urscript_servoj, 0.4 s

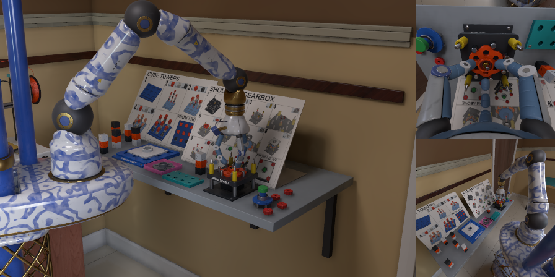R joints 33 32 26 101 -18 51 -83, 516 -108 97, 0 -1 -100, 9 100 -1, 41, tips 0 -29 146, 24 14 146, -24 14 146. Torso joints 498. Base. Camera -137 -1352 583, 40 87 -28, 91 -41 0
servoj([0.5757, 0.5610, 0.4559, 1.7638, -0.3151, 0.8843, -1.4553])
rq_move(182)
set_thumb([0.000, -0.029, 0.146])
set_index([0.024, 0.014, 0.146])
set_middle([-0.024, 0.014, 0.146])
set_torso([0.498])
set_base([0.000, 0.000, 0.0000])

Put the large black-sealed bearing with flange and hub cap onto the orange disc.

servoj([0.6481, 0.5265, 0.4690, 1.6310, -0.2680, 1.0514, -1.5655])
rq_move(174)
set_thumb([0.000, -0.031, 0.147])
set_index([0.026, 0.016, 0.147])
set_middle([-0.026, 0.015, 0.146])
